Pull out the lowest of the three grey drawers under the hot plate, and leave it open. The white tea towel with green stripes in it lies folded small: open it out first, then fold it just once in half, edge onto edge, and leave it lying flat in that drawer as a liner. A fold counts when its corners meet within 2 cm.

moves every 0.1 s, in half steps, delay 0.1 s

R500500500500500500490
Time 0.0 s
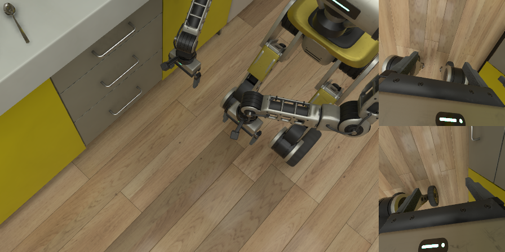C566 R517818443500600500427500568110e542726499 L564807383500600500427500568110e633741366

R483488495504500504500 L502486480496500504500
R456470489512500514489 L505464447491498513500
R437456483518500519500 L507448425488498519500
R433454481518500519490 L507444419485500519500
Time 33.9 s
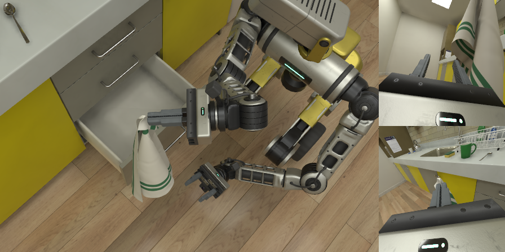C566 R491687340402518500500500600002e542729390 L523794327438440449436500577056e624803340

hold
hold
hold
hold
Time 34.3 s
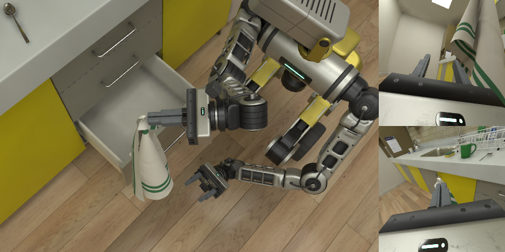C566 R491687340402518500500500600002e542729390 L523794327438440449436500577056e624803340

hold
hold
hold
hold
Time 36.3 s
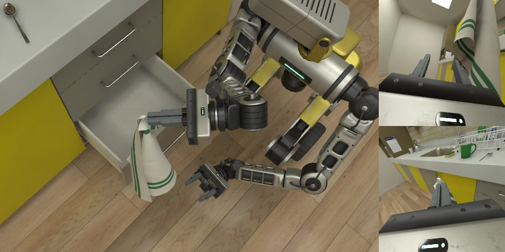C566 R491687340402518500500500600002e542729390 L523794327438440449436500577056e624803340

hold
hold
hold
hold
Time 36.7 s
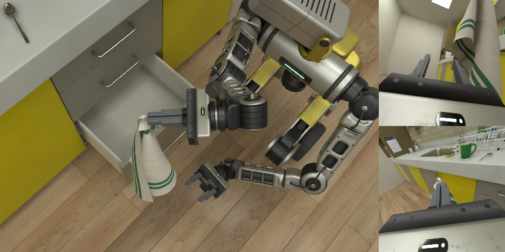C566 R491687340402518500500500600002e542729390 L523794327438440449436500577056e624803340

hold
hold
hold
hold
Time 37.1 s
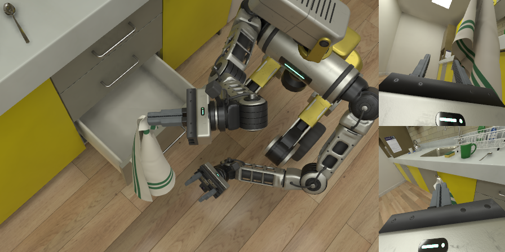C566 R491687340402518500500500600002e542729390 L523794327438440449436500577056e624803340

hold
hold
hold
hold
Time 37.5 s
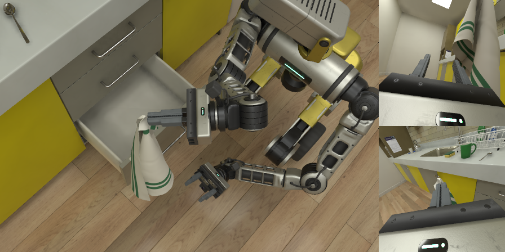C566 R491687340402518500500500600002e542729390 L523794327438440449436500577056e624803340

hold
hold
hold
hold
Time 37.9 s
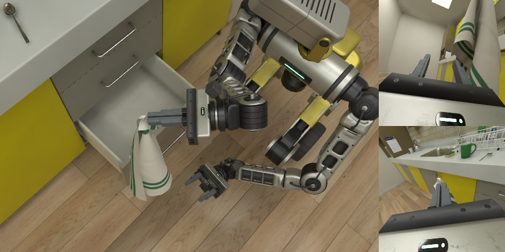C566 R491687340402518500500500600002e542729390 L523794327438440449436500577056e624803340

hold
hold
hold
hold
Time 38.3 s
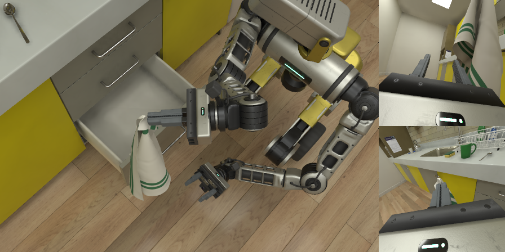C566 R491687340402518500500500600002e542729390 L523794327438440449436500577056e624803340

hold
hold
hold
hold
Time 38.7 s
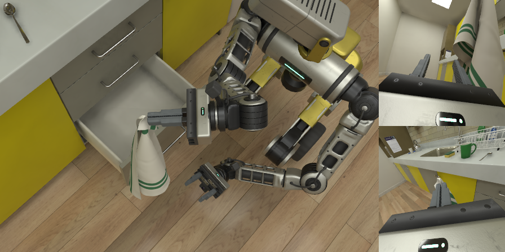C566 R491687340402518500500500600002e542729390 L523794327438440449436500577056e624803340

hold
hold
hold
hold
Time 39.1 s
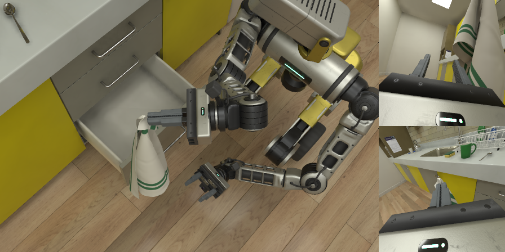C566 R491687340402518500500500600002e542729390 L523794327438440449436500577056e624803340

hold
hold
hold
hold
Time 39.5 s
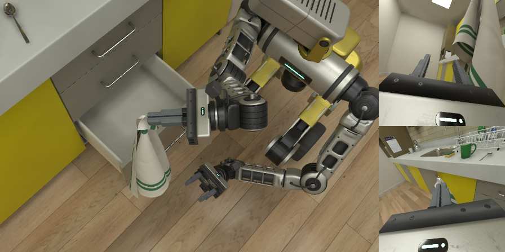C566 R491687340402518500500500600002e542729390 L523794327438440449436500577056e624803340

hold
hold
hold
hold
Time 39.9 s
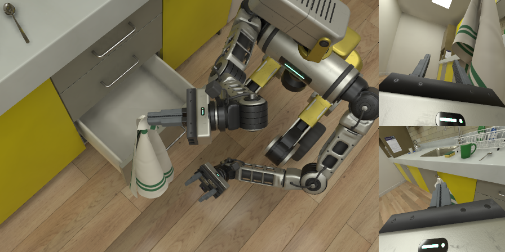C566 R491687340402518500500500600002e542729390 L523794327438440449436500577056e624803340

hold
hold
hold
hold
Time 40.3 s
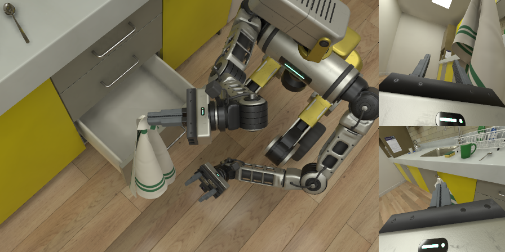C566 R491687340402518500500500600002e542729390 L523794327438440449436500577056e624803340

hold
hold
hold
hold
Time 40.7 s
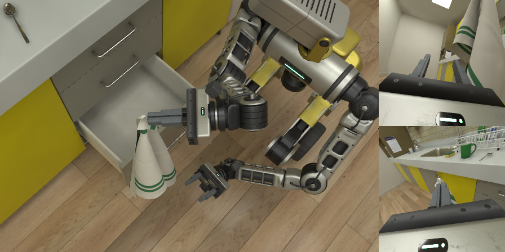C566 R491687340402518500500500600002e542729390 L523794327438440449436500577056e624803340

hold
hold
hold
hold
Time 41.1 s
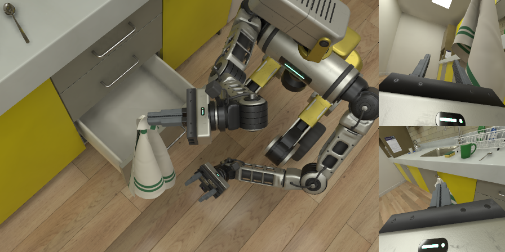C566 R491687340402518500500500600002e542729390 L523794327438440449436500577056e624803340

hold
hold
hold
hold
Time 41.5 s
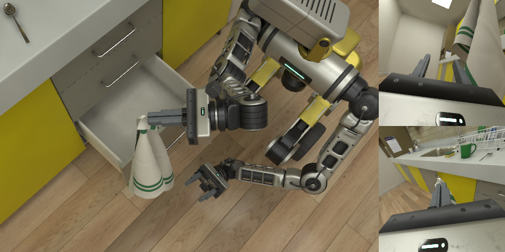C566 R491687340402518500500500600002e542729390 L523794327438440449436500577056e624803340

hold
hold
hold
hold
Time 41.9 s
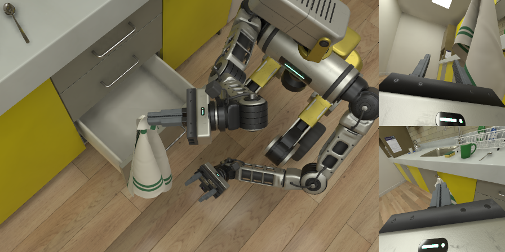C566 R491687340402518500500500600002e542729390 L523794327438440449436500577056e624803340

hold
hold
hold
hold
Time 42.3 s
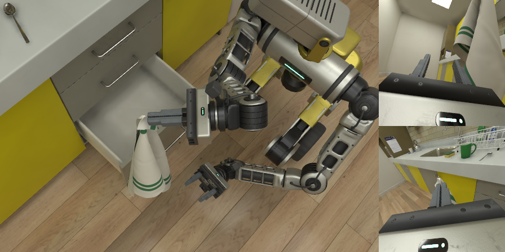C566 R491687340402518500500500600002e542729390 L523794327438440449436500577056e624803340

hold
hold
hold
hold
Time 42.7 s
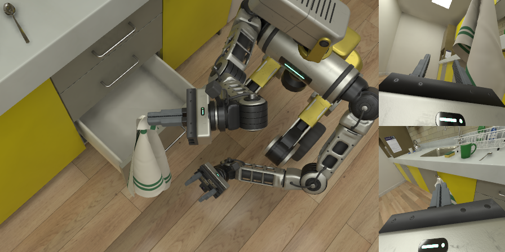C566 R491687340402518500500500600002e542729390 L523794327438440449436500577056e624803340

hold
hold
hold
hold
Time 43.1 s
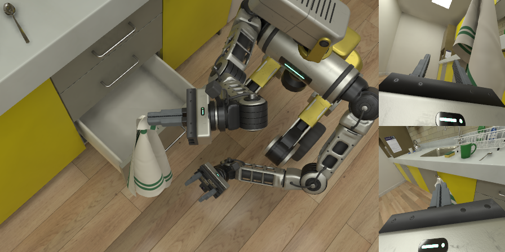C566 R491687340402518500500500600002e542729390 L523794327438440449436500577056e624803340

hold
hold
hold
hold
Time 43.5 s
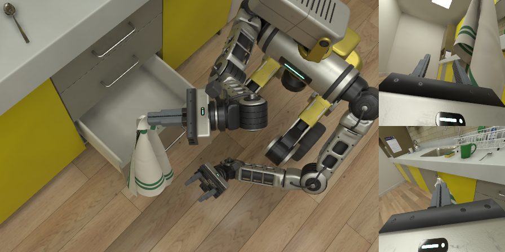C566 R491687340402518500500500600002e542729390 L523794327438440449436500577056e624803340

hold
hold
hold
hold
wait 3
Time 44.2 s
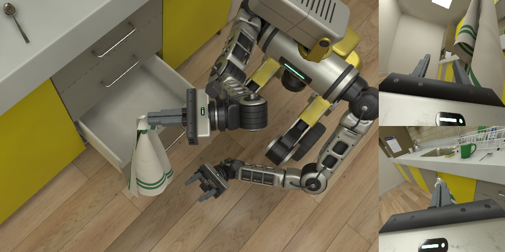C566 R491687340402518500500500600002e542729390 L523794327438440449436500577056e624803340

hold
hold
hold
hold
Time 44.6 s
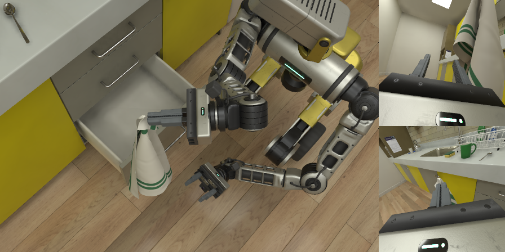C566 R491687340402518500500500600002e542729390 L523794327438440449436500577056e624803340

hold
hold
hold
hold
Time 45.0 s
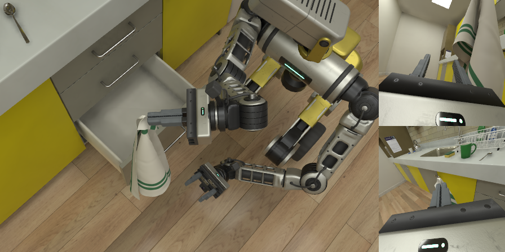C566 R491687340402518500500500600002e542729390 L523794327438440449436500577056e624803340

hold
hold
hold
hold
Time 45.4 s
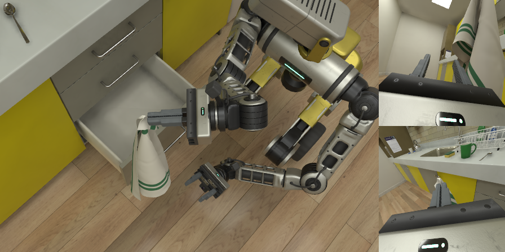C566 R491687340402518500500500600002e542729390 L523794327438440449436500577056e624803340

hold
hold
hold
hold
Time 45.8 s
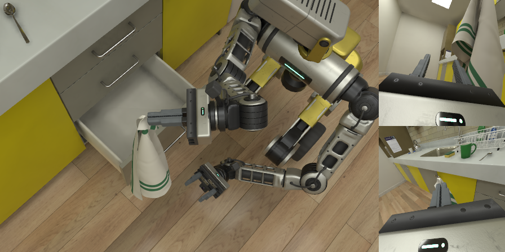C566 R491687340402518500500500600002e542729390 L523794327438440449436500577056e624803340

hold
hold
hold
hold
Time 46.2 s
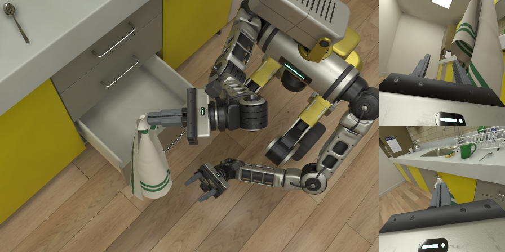C566 R491687340402518500500500600002e542729390 L523794327438440449436500577056e624803340

hold
hold
hold
hold
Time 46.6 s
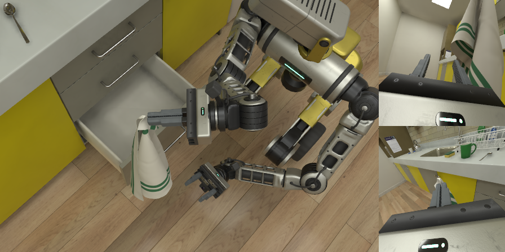C566 R491687340402518500500500600002e542729390 L523794327438440449436500577056e624803340

hold
hold
hold
hold
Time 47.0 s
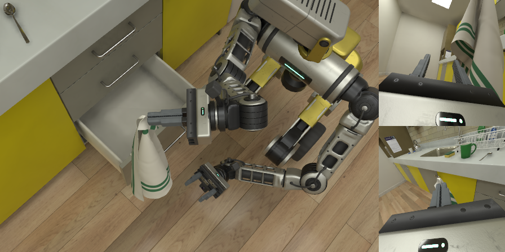C566 R491687340402518500500500600002e542729390 L523794327438440449436500577056e624803340

hold
L474488492499500501500
L450478483499502504503
L438474481497502506500
L441476481496500504500
L443474482496500504500
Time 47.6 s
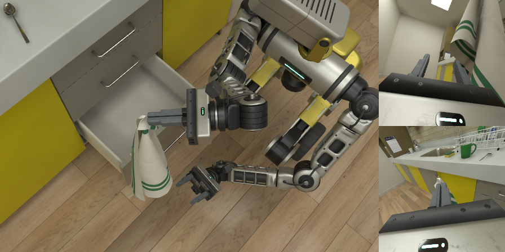C566 R491687339402518500500500600002e542729390 L513790323440437451437500577059e612799343

L448474485496502504500
L459476489
L466480490
L469480493
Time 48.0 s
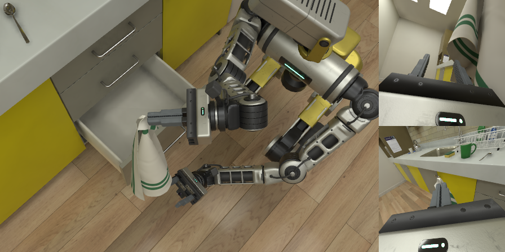C566 R491687340402518500500500600002e542729390 L504785321441434453437500578059e603794347

L472480495
L483486498
hold
hold
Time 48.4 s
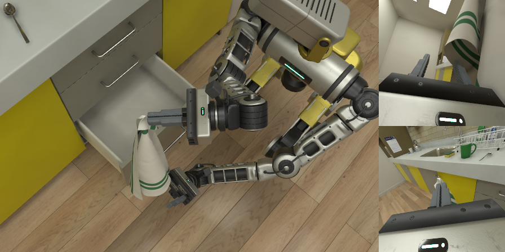C566 R491687340402517500500500600002e542729390 L498781319441434452437500578059e597790350

hold
hold
hold
hold
